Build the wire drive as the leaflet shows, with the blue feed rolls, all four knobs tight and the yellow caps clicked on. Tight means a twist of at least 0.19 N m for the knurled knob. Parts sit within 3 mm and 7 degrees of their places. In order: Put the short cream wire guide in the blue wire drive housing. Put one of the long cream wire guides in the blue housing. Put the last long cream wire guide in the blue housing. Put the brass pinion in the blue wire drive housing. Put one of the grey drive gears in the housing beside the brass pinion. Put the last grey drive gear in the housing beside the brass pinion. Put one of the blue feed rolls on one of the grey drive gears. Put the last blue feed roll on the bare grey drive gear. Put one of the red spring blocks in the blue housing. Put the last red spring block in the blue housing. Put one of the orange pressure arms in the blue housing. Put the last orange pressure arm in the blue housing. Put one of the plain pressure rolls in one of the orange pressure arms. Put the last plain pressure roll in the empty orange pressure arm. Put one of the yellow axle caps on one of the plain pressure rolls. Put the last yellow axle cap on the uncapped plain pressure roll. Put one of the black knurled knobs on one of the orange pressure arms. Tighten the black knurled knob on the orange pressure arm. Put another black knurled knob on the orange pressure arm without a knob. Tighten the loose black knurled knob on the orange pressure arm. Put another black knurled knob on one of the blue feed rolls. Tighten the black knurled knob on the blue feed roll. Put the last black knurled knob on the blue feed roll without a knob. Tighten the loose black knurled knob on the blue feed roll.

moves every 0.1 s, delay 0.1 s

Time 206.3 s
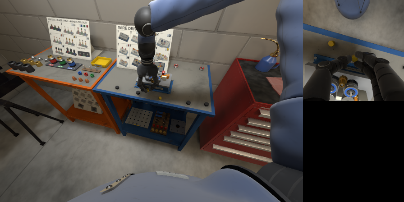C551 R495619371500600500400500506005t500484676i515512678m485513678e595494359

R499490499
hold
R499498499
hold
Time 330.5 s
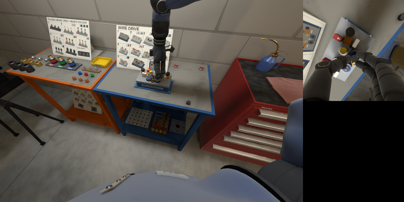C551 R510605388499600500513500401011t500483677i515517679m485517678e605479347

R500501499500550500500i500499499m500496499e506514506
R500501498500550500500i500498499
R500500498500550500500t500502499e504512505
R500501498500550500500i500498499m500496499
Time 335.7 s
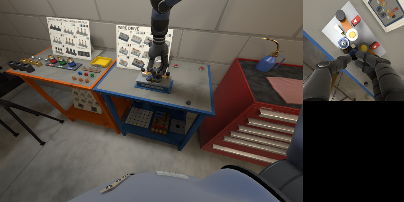C551 R510602387500600499582500558009t500484676i515515678m485516678e584452332

R500499498500453500500e495496497
R500501498500460500500e512510508
R501504498500474500500e524523518
R501508498500495500500e525528521
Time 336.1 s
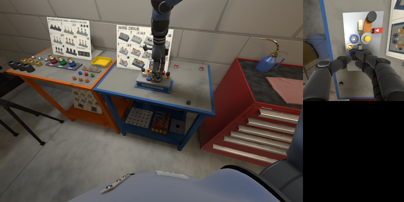C551 R510602387500600500536500593009t500484676i515515678m485516678e583451331

R498507499500515500500e525531522
R497503499500531500500e520528518
R498502499500541499500
R498501499500548499500
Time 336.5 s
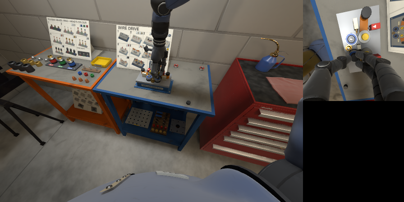C551 R510604387500600500555500583010t500483676i515515678m485516679e593461338

R498501500500551500500m500499499
R498502500500552500500t500500501e508516510
R498501500500552500500i500502501m500498499
R498501500500553500500e506514509
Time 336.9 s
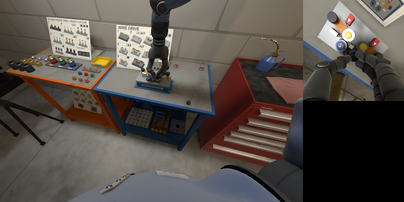C551 R509605387500600500597500526010t500482677i515515678m485516678e597467342

R499501500499553500500
R499501500499552500500
R500501501500552500500m500497500e507515508
R500500500500552499500t500501500
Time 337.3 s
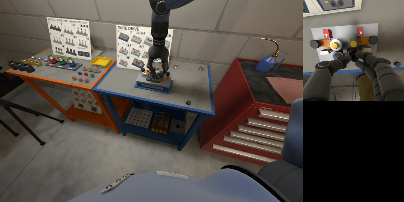C551 R510605388499600500592500461011t500482677i515515678m485516678e601473345

R500501500500552499500t500501499m500497499
R500501500500552500500t500502499m500497499e507515506
R501501500500551500500
R501501499500550500500t500502499
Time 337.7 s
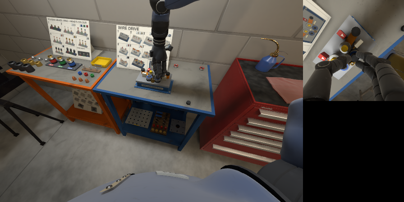C551 R510605388499600500541500409011t500482677i515516678m485516678e604478347

R501501499500550500500e506513506
R501501499500550499500m500496499
R500501498500550499500
R500501498500550500500i500499500e505512505
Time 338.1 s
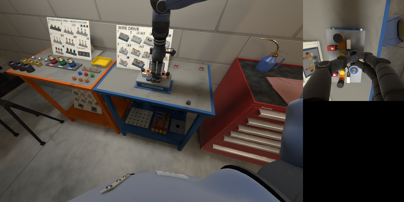C551 R511605388500600500462500407011t500483677i515517678m485517678e606483349

R500501498500550500500
R500501497500550500500
R500501497500550499500t500502499e505511504
R500500497500550499500m500495498
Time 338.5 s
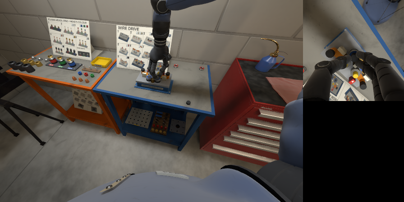C551 R511605388499600501410500455011t500483677i515516678m485516678e609488350

R500500497500550499500i500498499e503511504
R499501498500550500500
R499501497500550500500e503510504
R499501497500550500500
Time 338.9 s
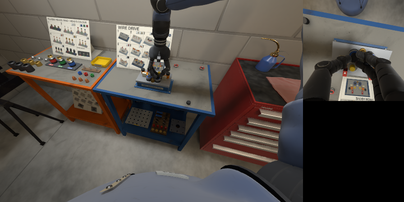C551 R511605387500600501403500525011t500483676i515516678m485516678e610491352

R499500497500550500500t500503500
R498501498499549500500e499502501
R498501498499547500500e491479493
R498498498500540499500i500497500m500495499e491474491
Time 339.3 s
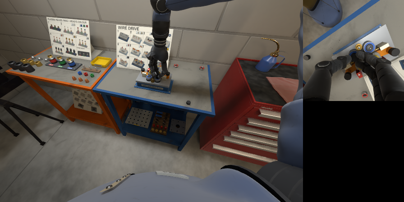C551 R511605387500600500436500577011t500483677i515516678m485516678e611494352

R498494498500530499500
R499492499500519500500i500497499
R499494500500509500500
Rt500499500i500501500
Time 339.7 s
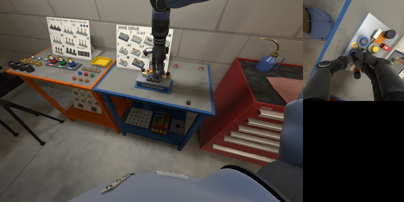C551 R511603387501600500477500597006t500485676i515514678m485513678e609487350

Rt500498500
Rm500499499
R499498498m500500499
R499498498500499500500m500501500
R499497499500489500500e501497498
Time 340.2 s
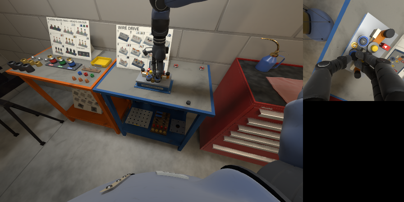C551 R510603387501600500479500598008t500483676i515515678m485513677e608487350

R500496499500476500500m500502501
R500496499500464500500m500502501e500493496
R500498499500456500500e499492496
R500499500500452500500
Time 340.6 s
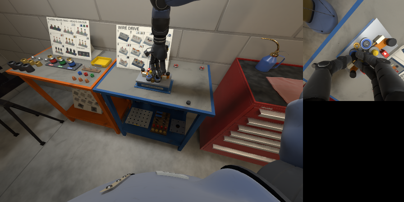C551 R511602387501600500457500590008t500483676i515515678m485514677e608484349

R500499500500451500500m500501500e498492496
R500500500500451500500
R500499500500452500500e497491496
R500499501500452500500
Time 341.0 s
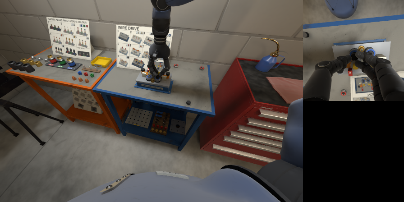C551 R511602387500600500405500532009t500483676i515515678m485515678e606480347

R499498501500451500500e495490496
R498499500500450500500
R498498499501449500500e494489495
R498498499500449500500
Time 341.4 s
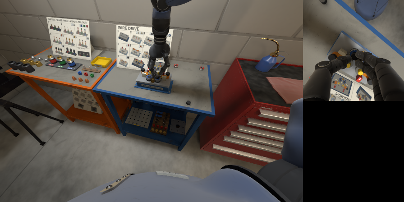C551 R511602388500600500408500462009t500483676i515515678m485515678e604476345

R497498499500449500500e492489495
R497499500500449500500
R498499500500449500500e492489495
R498498500500450500500
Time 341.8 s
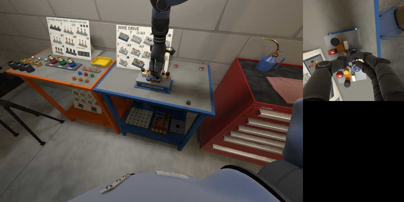C551 R510602388500600500450500413009t500483676i515515678m485515678e600470343

R498498499501450500500e492489495
R498500498500449501500
R498499499500449500500e491489494
R498499499500449500500
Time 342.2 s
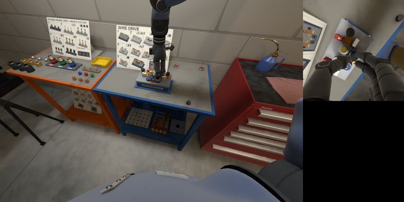C551 R510603388500600500531500405009t500483676i515515678m485515678e597466340

R497498498500449500500e489488494
R498498498500450500500
R499498498500450501500e490488493
R499499497500449501500
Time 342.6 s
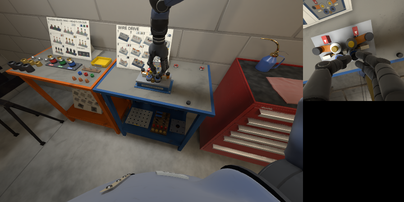C551 R510602388500600499587500451009t500483676i515515678m485515678e591460337

R499498497501449500500
R499498497501449500500e488490493
R499499498500449500500
R499499498500449500500e487489493
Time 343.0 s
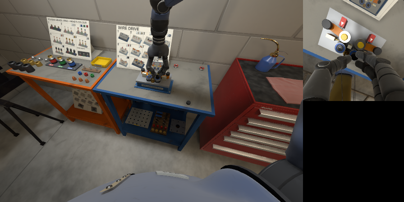C551 R510602387500600500597500524009t500483676i515515678m485515678e586454334

R500499497500450500500
R501498496500451500500
R501500497500456500500e503504502
R500502498500464500500e518518514
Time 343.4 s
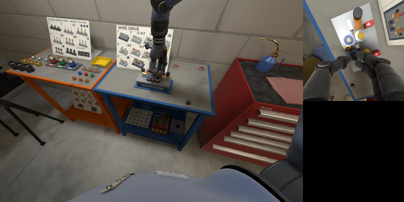C551 R510602387500600500556500583009t500483676i515515678m485515678e581449330

R500505500500484500500e525527520
R500507500500506500500e524530522
R498506499500524500500e531541527
R497502498500536500500e533546528
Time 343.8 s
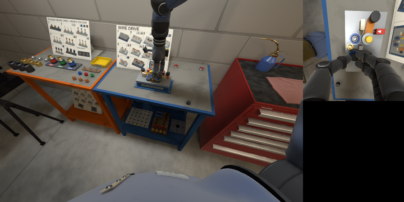C551 R510605387500600500533500594009t500483676i515515678m485516678e590458336

R498502499500545500500
R498501500500550499500
R497501500499552499500i500501501m500498500
R498501500499552500500
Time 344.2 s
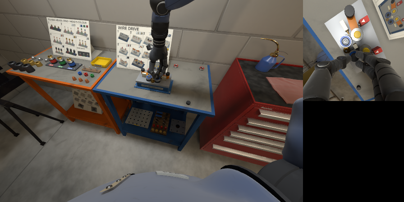C551 R509605387500600500581500559010t500482676i515515678m485517678e599471344

R499501501500552500500e507516507
R499502501500552500500i500501500
R499501500500552499500t500501500m500497499
R499501500500551500500e505513507
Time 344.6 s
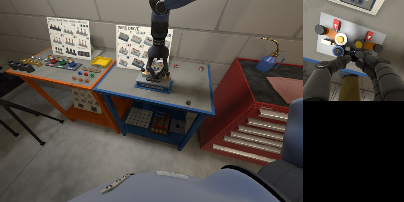C551 R509605388499600500599500488011t500482677i515515678m485517678e603477347

R499501500500550500500i500502501
R499500500500550500500
R499501500500550499500t500502500i500501501e504512506
R499501499500549499500m500496499e500503502
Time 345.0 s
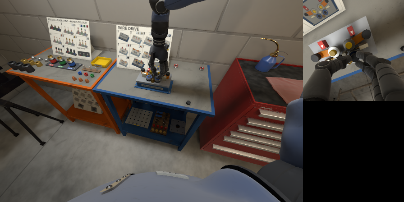C551 R510605388499600500566500425011t500482677i515516678m485517678e605483349

R499501499500547500500
R500501499500546500500e504508503
R500501499500548500500m500496499
R500501499500549499500i500499500
